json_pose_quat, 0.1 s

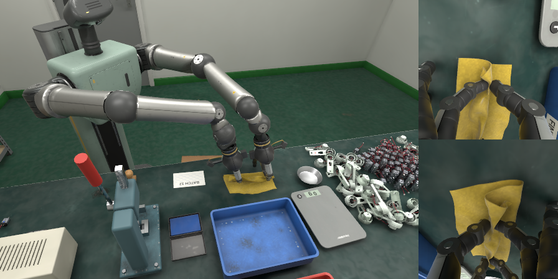R 703 59 28, 27 12 -96, -66 75 -9, 0, tips 0 -5 146, 23 85 142, 0 12 148, -23 80 144. L 791 131 34, 31 -3 -95, 65 -72 23, 0, tips 0 11 145, 23 -78 145, 0 -7 148, -23 -87 140. Camera 941 -516 759, -42 63 -65, 83 55 0
{"right": {"position": [0.703, 0.059, 0.028], "rotation": [0.149, -0.356, 0.923, 0.010], "gripper": 0.000, "thumb": [0.000, -0.005, 0.146], "index": [0.023, 0.085, 0.142], "middle": [0.000, 0.012, 0.148], "ring": [-0.023, 0.080, 0.144]}, "left": {"position": [0.791, 0.131, 0.034], "rotation": [0.073, 0.917, 0.367, 0.137], "gripper": 0.000, "thumb": [0.000, 0.011, 0.145], "index": [0.023, -0.078, 0.145], "middle": [0.000, -0.007, 0.148], "ring": [-0.023, -0.087, 0.140]}}

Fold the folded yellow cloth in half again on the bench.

{"right": {"position": [0.699, 0.058, 0.029], "rotation": [0.169, -0.353, 0.920, 0.023], "thumb": [0.000, -0.004, 0.143], "index": [0.023, 0.094, 0.136], "middle": [0.000, 0.005, 0.144], "ring": [-0.023, 0.088, 0.140]}, "left": {"position": [0.789, 0.130, 0.031], "rotation": [0.059, 0.925, 0.335, 0.167], "thumb": [0.000, 0.004, 0.142], "index": [0.023, -0.086, 0.141], "middle": [0.000, 0.005, 0.141], "ring": [-0.023, -0.088, 0.139]}}
